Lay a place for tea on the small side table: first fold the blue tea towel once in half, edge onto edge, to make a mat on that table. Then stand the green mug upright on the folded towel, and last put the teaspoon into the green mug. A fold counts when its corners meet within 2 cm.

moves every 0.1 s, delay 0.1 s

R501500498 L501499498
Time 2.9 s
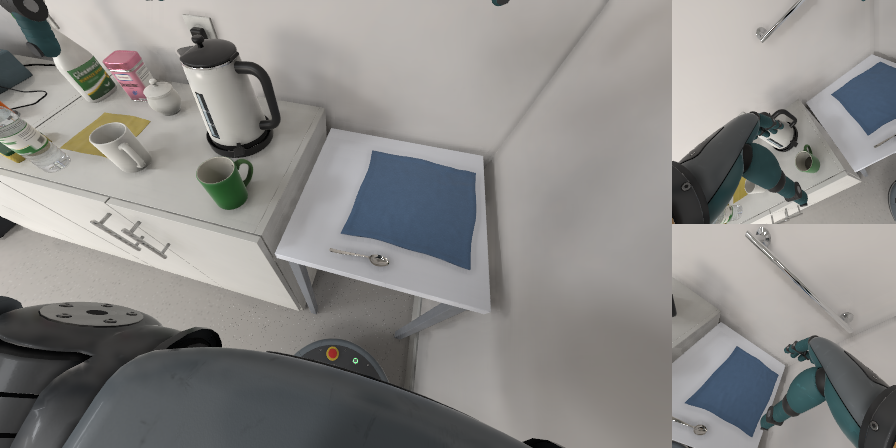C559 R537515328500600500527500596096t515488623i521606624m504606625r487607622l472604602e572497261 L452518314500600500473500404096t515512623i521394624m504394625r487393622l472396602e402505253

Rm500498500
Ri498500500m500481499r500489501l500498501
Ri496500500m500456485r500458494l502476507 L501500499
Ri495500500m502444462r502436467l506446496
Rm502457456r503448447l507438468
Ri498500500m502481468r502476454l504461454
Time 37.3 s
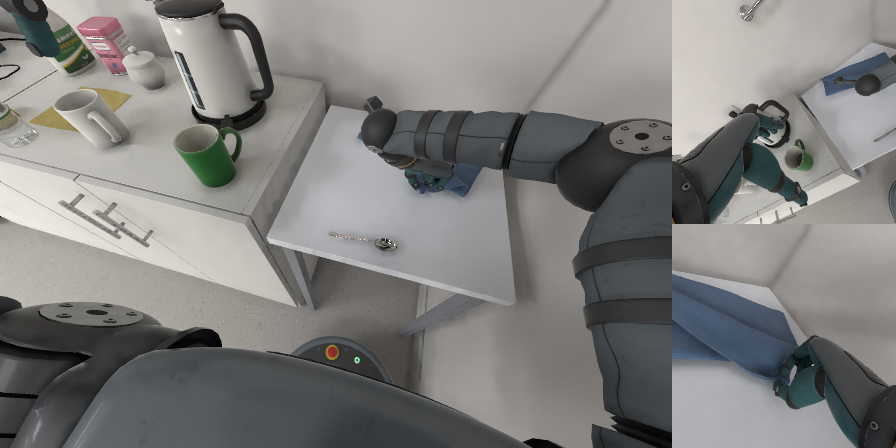C559 R549603339516599504596484523002t516535623i516560624m507544564r490541558l479540553e562538287 L452518314500600500473500404096t515512623i521394624m504394625r487393622l472396602e402505253

R501500499501500496500t500509497i501491497m500501499r499501499
R501500499501500496500t500508498i501492498r500501499l500501499
R501500498501500496500t501508498r500501499l500501499
R501500498501500496500i501492498r500501499
R501500499501500497500t501509497i502491497
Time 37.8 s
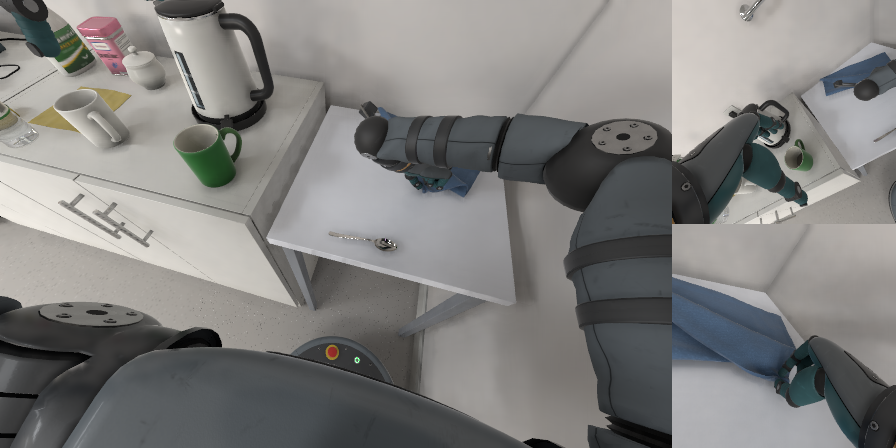C559 R549603339523597506594477523000t516538623i516557624m507545563r490543557l478542551e560538288 L452518314500600500473500404096t515512623i521394624m504394625r487393622l472396602e402505253

R501501499501501497500i502490496
Rt501509497
R501501499500500499500
hold
hold
hold
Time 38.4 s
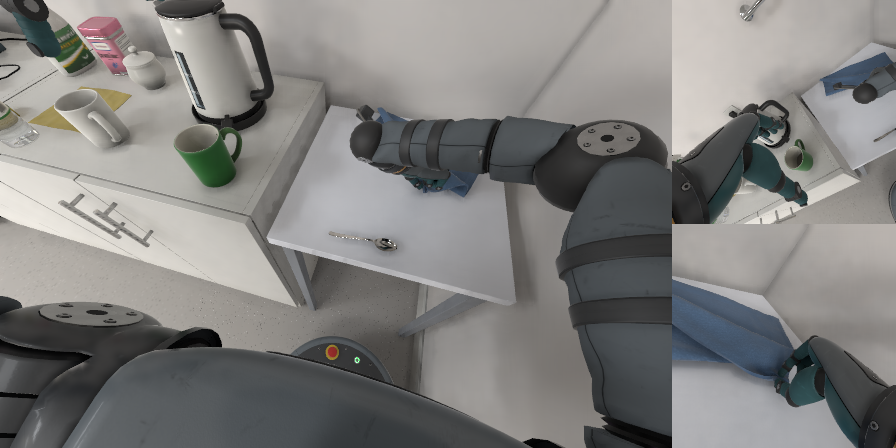C559 R550603340527596506594473522000t516539623i517556624m507545563r490543556l478542551e558539288 L452518314500600500473500404096t515512623i521394624m504394625r487393622l472396602e402505253

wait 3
R501500499501500498500
R500499499501500497500e497506501
R500498498501500496500e497507501
R500498498501500496500e497507501
R499498498501500496500e496507501
R499498499501500496500e495506501
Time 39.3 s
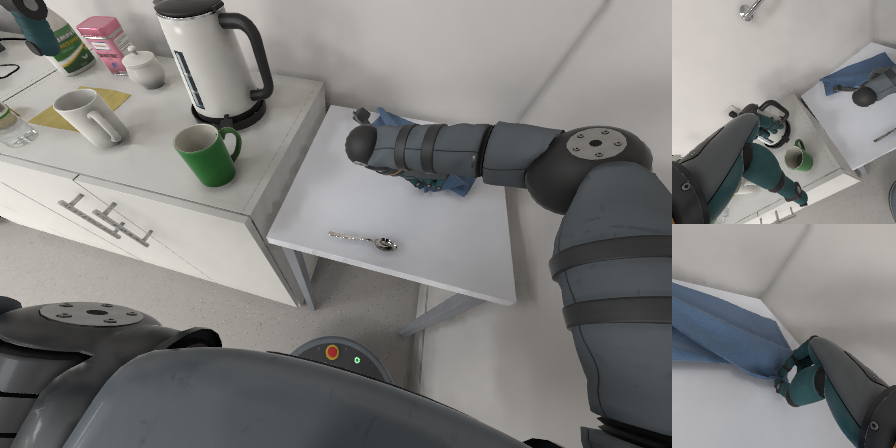C559 R550603339532594507592467522000t516539623i517556624m507545563r490543556l478542551e557541288 L452518314500600500473500404096t515512623i521394624m504394625r487393622l472396602e402505253

R500497499501500497500e497507501
Re500504500
R501498499e501504500
R501496499e501503500
R501495499e501502500
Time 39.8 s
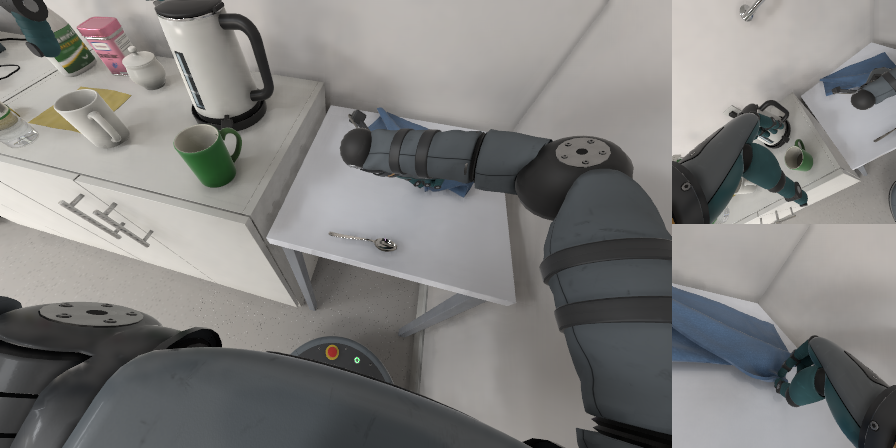C559 R550602339536593508590463521000t516539623i517556624m507545563r490543556l478542551e557544289 L452518314500600500473500404096t515512623i521394624m504394625r487393622l472396602e402505253

R501494499
R501493498
R500492498
R500490499
R501490499
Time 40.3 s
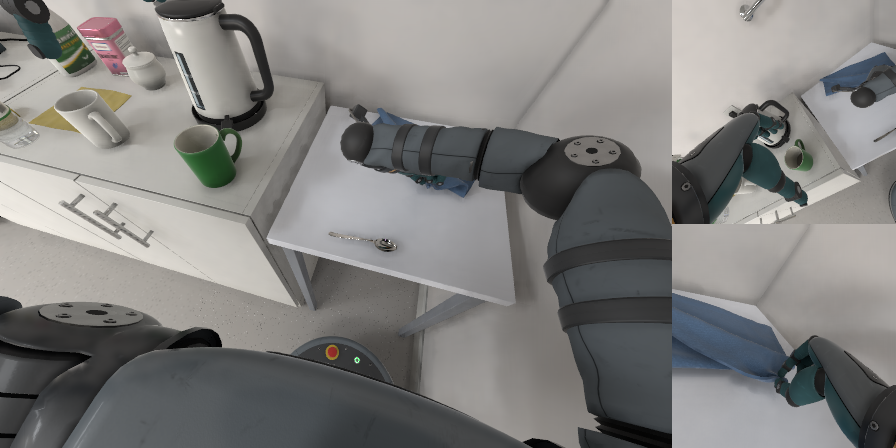C559 R550598339536593508590463521000t516539623i517556624m507545563r490543556l478542551e558543288 L452518314500600500473500404096t515512623i521394624m504394625r487393622l472396602e402505253

R501494499500500499500e498492499
Re496495500
hold
hold
hold
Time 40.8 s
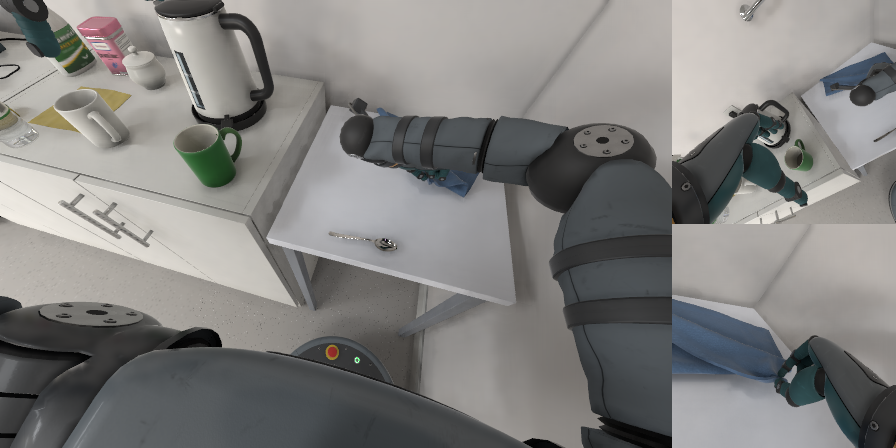C559 R550596340537593508590462521000t516539623i517556624m507545563r490543556l478542551e557540288 L452518314500600500473500404096t515512623i521394624m504394625r487393622l472396602e402505253

hold
hold
R501499499
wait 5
Ri501491497
hold
hold
Rt501509497
hold
hold
Ri502490496
hold
hold
hold
R507494504499497500500
R513489509497495499500
R515487511495494498500
R515487511495493498500
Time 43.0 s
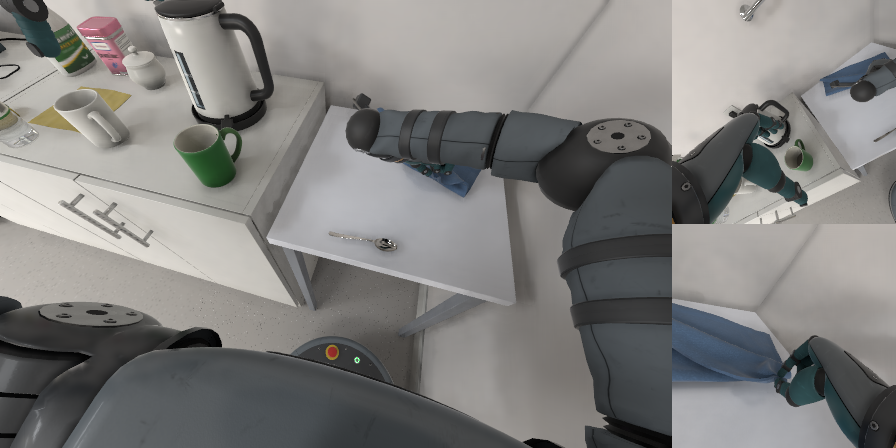C559 R553593342537592507589462527000t516539623i517556624m507545563r490543556l478542551e559537288 L452518314500600500473500404096t515512623i521394624m504394625r487393622l472396602e402505253

R517486511495493498500
R519487510495494498500
R519489510495493498500
R520492510495493497500
R521498509496493497500
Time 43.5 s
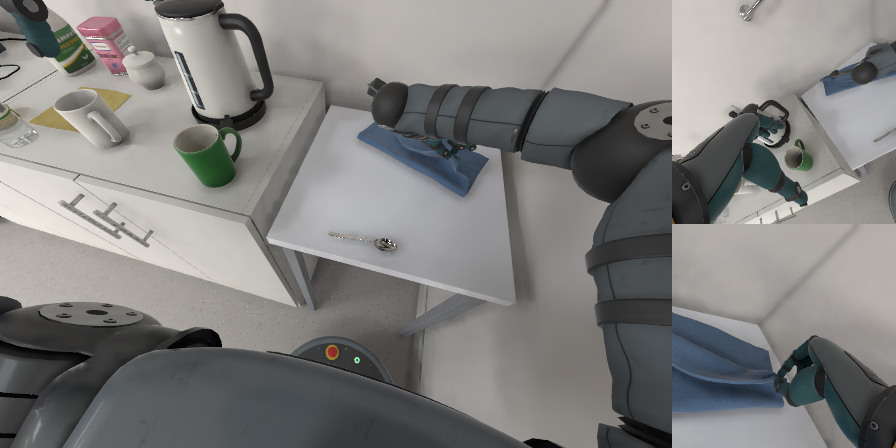C559 R562587348540592503583462541000t516539623i517556624m507545563r490543556l478542551e563533286 L452518314500600500473500404096t515512623i521394624m504394625r487393622l472396602e402505253

R520505508496493498500
R520511506495493498500
R520514506496494498500
R519514505497495499500
R517514504497496499500
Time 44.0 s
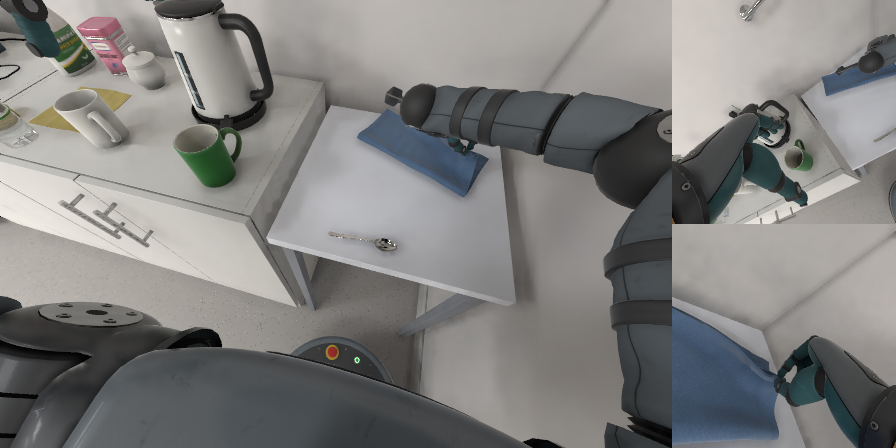C559 R574591353544590500575463555000t517539623i517556624m507545563r490543556l478542551e568535285 L452518314500600500473500404096t515512623i521394624m504394625r487393622l472396602e402505253

R517514503498497499500
R516513503498497499500
R515513503499497499500
R514512502499498499500
R509507500
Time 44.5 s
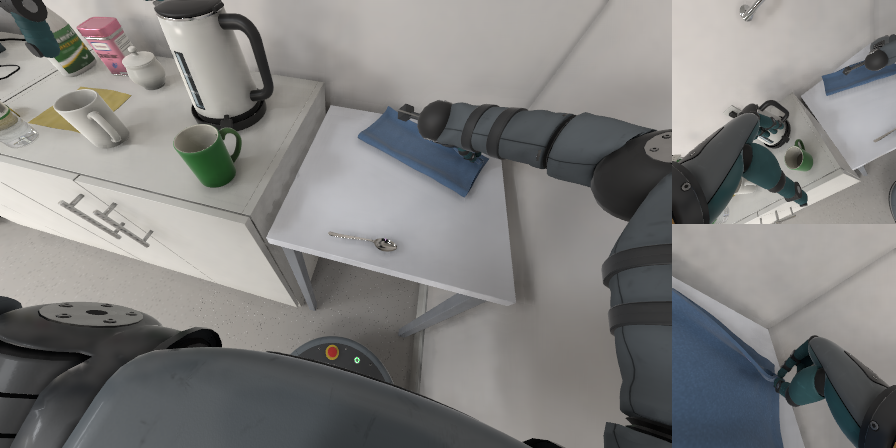C559 R582598356546589498571464560000t517539623i517556624m507545563r490543556l478542551e570538284 L452518314500600500473500404096t515512623i521394624m504394625r487393622l472396602e402505253

R503502499500499500500
hold
hold
hold
hold
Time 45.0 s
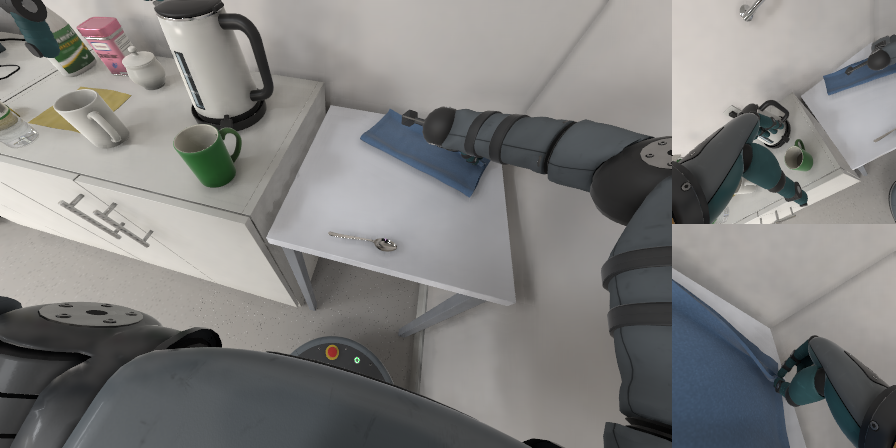C559 R584600356546589498570465562000t517539623i517556624m507545563r490543556l478542551e571539284 L452518314500600500473500404096t515512623i521394624m504394625r487393622l472396602e402505253

R503499501t500513496i502487495
R505499502t501517493i503482492m500500501
R503500501t500511496i501489495m500500502r500499502l500499501
Rt498497500i498501499m500500506r500498506l501498505
R501499499t498488501i497510501m500497509r500498508
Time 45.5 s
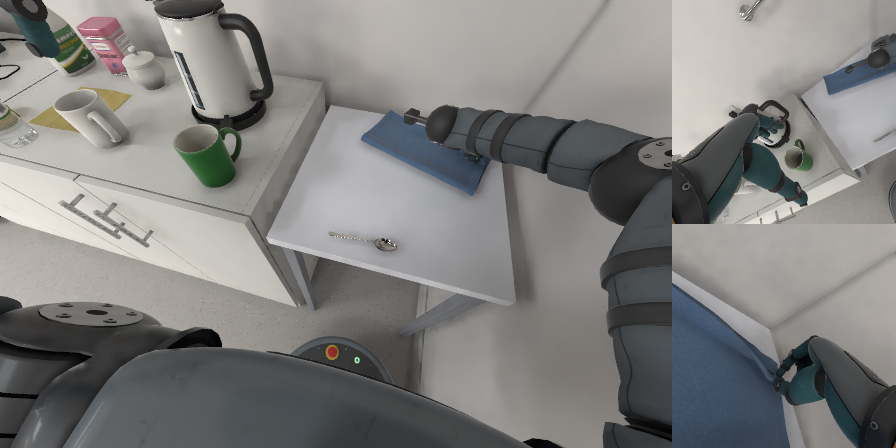C559 R585599357546589498570465562000t518540623i520555624m507545564r490543557l478542551e571540284 L452518314500600500473500404096t515512623i521394624m504394625r487393622l472396602e402505253

Rt499486502i498511502m499499508r500499504l500499504
Rt499488502i498510502r500500502
Rt500495501i499504501r500500502l500500502
Rt500499500m500500501
Rr500500502
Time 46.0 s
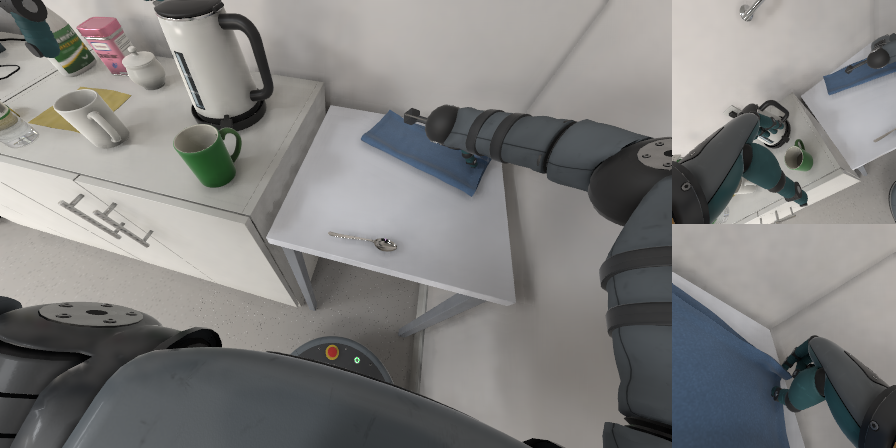C559 R585599357546589498570465562014t515527624i515567626m506543574r490541565l478540558e571540284 L452518314500600500473500404096t515512623i521394624m504394625r487393622l472396602e402505253

Rl500500502
Rr500499501
hold
Rl501499501
hold
R501499499
R504497503
R508496508
R512498513
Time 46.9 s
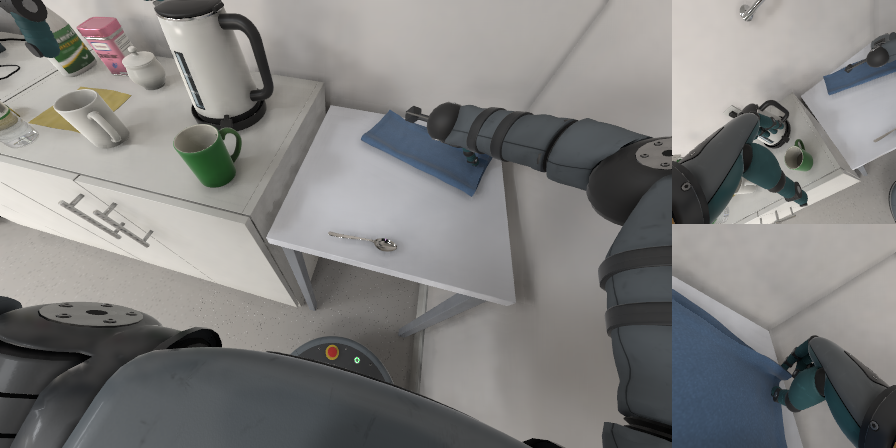C559 R586599358546589498570464562014t515527624i515567626m506543574r490540566l479539560e571540284 L452518314500600500473500404096t515512623i521394624m504394625r487393622l472396602e402505253

R515499516
R515499517
R514496515
R510488510
R507478506
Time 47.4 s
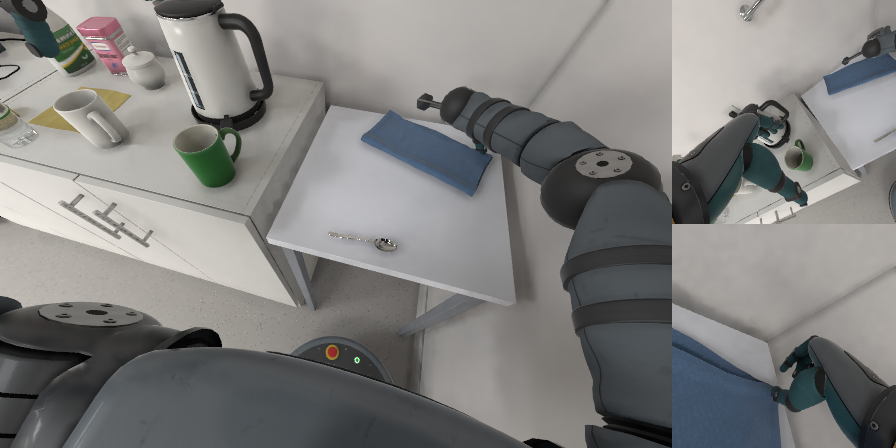C559 R593597367546589498570465562014t515527624i515567626m506543574r490540566l479539560e564545287 L452518314500600500473500404096t515512623i521394624m504394625r487393622l472396602e402505253

R504472503
R503472500
R502482499
R501494498
hold
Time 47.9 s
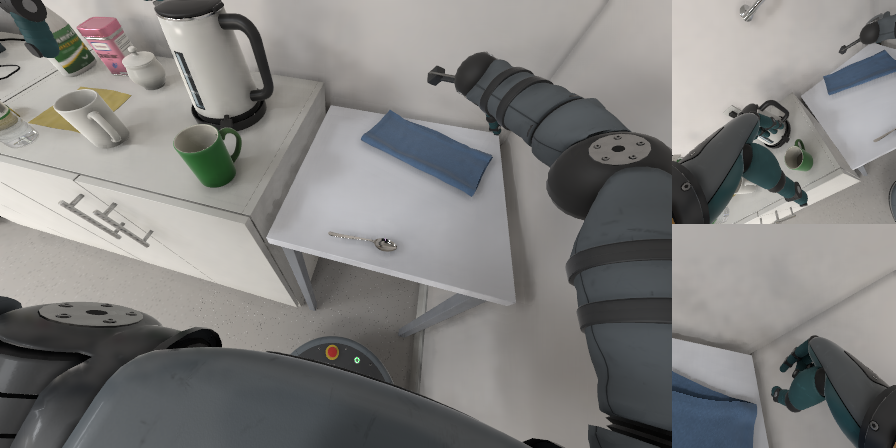C559 R595585369546589499570465562014t515527624i515567626m506543574r490540566l479539560e563541287 L452518314500600500473500404096t515512623i521394624m504394625r487393622l472396602e402505253

hold
hold
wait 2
R501500496
hold
hold
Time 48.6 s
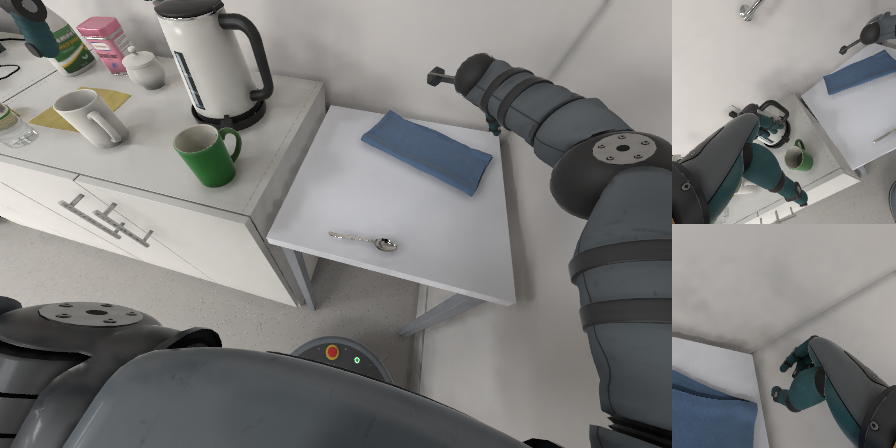C559 R595586369546589498570465562014t515527624i515567626m506543574r490540566l479539560e563541287 L452518314500600500473500404096t515512623i521394624m504394625r487393622l472396602e402505253

hold
R477500498501500505500t500498500i499502499
R455501497501500510500t500492500i499507499
R446501497501499511500t500489500i500511500
R448502496501499512500i500509500
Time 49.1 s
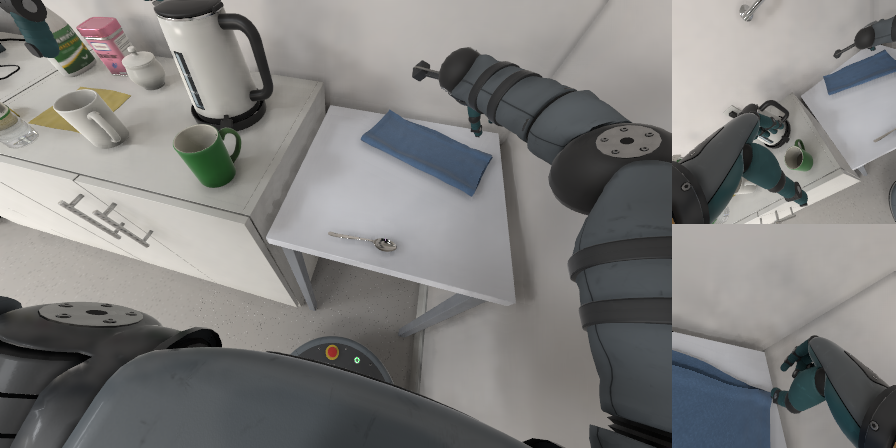C559 R579586369536593500573472562023t515520624i515573625m506543574r490540566l479539560e561538287 L452518314500600500473500404096t515512623i521394624m504394625r487393622l472396602e402505253

R448503496501499512500
R449503497501499512500e484510505
R448503497501499512500e483514504
R450504496501500512500e480513504
R449503497501499511500
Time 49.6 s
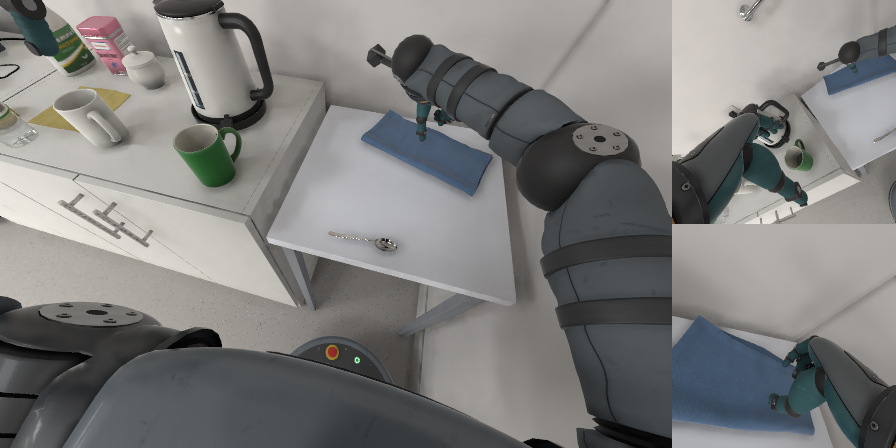C559 R552588368516599502577486562030t515516624i515578625m506543574r490540566l479539560e555540289 L452517314500600500473500404096t515512623i521394624m504394625r487393622l472396602e402504253

R452504497501499511500
R470514497
R491524498
R501524499500500501500
R502519498
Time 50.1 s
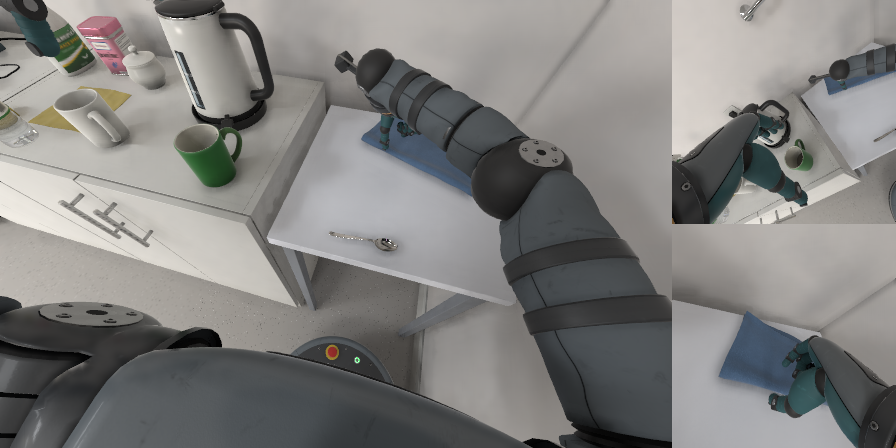C559 R535597368504600503578495563030t515516624i515578625m506543574r490540566l479539560e546546289 L452518314500600500473500404096t515512623i521394624m504394625r487393622l472396602e402504253

R501513498
R501509498
R500505496501499500500
R499501493501498500500
R499499492500497500500
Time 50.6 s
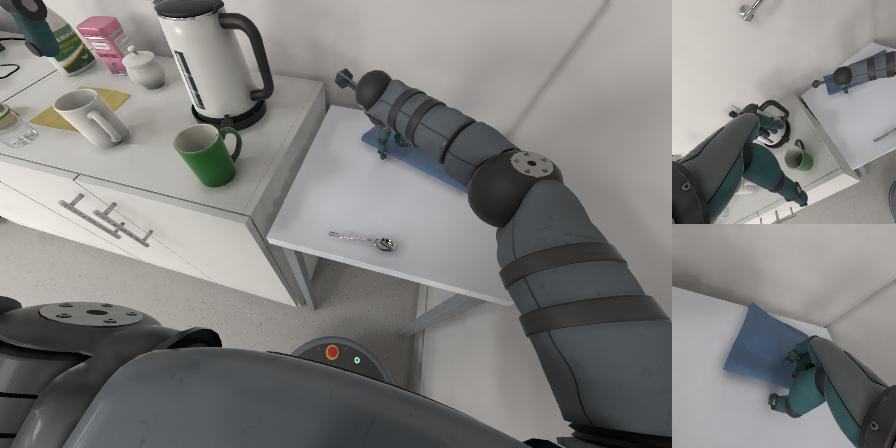C559 R535602367504600504577495564030t515516624i515578625m506543574r490540566l479539560e547548289 L452518314500600500473500404096t515512623i521394624m504394625r487393622l472396602e402505253

R499499492500497500500
R500499494500498500500
hold
hold
hold
hold
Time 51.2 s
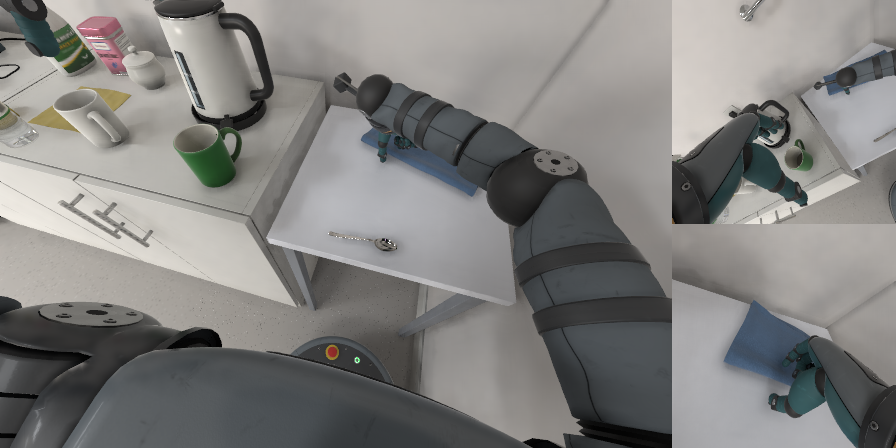C559 R535602365504600504575495566030t515516624i515578625m506543574r490540566l479539560e552548289 L452518314500600500473500404096t515512623i521394624m504394625r487393622l472396602e402505253

hold
hold
R500499499
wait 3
R501500500502500498500t500503500i500499500
R502500501503500496500t501507500i501494500m500500499r500501499l500501499
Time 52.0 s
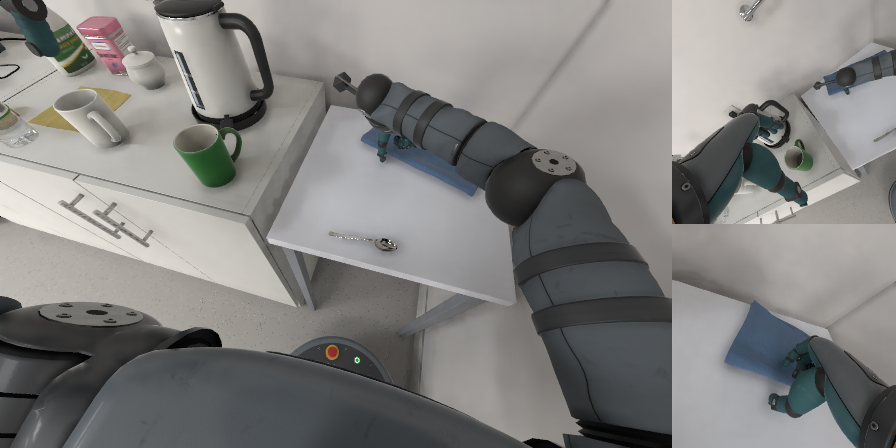C559 R535602365504600504575494566030t515516624i515578625m506543574r490540566l479539560e551548289 L452518314500600500473500404096t515512623i521394624m504394625r487393622l472396602e402505253

R502501501503500497500t500503500i500498500m500500501r500501500
R503500501502500498500t500505500i500495500
R503500501502500498500t500504500i500496500m500500501
R503499501502500498500l500499501
R503499500502500498500t500504500i500496500
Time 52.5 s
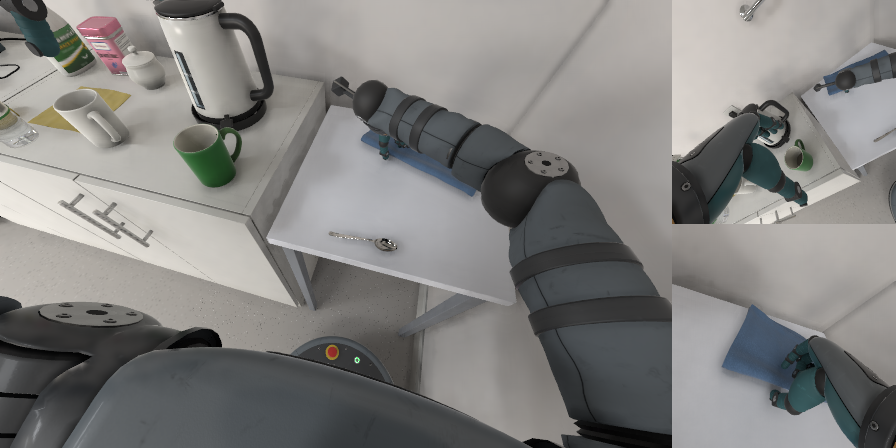C559 R536602367510599509574487566020t515523624i515572625m506543575r490541566l479540559e550548289 L452518314500600500473500404096t515512623i521394624m504394625r487393622l472396602e402505253

R503499500502500498500t500504500i500496500
R503500500503500497500t500504500i500496500
R503500501504500496500t500504500i500496500
R503500500505500495500t500504500i500496500e497508501
R503500500505500494500t500504500i500496500
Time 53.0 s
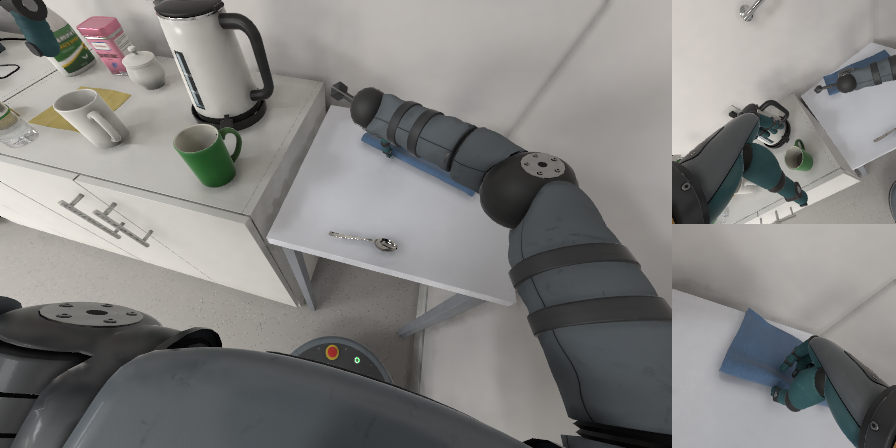C559 R537602368515598513573480565013t515528624i516567625m506543575r490541566l478539560e550549289 L452518314500600500473500404096t515512623i521394624m504394625r487393622l472396602e402505253

R503500500504500496500t500504500i500495500
Rt500504500i500495500
R502499499t500501500i500499500
Rt500507498i501493498m500500498r500500499l501501499
Rt501512496i502488496m500500497r500500497l501500497
